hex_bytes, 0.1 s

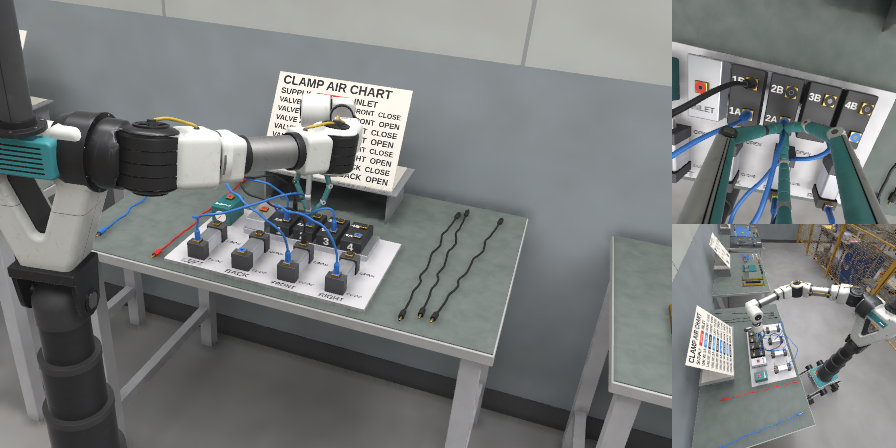R -29 852 1608, -1 100 0, 79 1 -62, 4, tips 0 -8 200, 7 3 199, -7 4 199. Base. Camera 1803, 2 48 87, 100 -5 0

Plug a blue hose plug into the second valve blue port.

80C7FE813800800800FFF800800800800800800800800800800800800
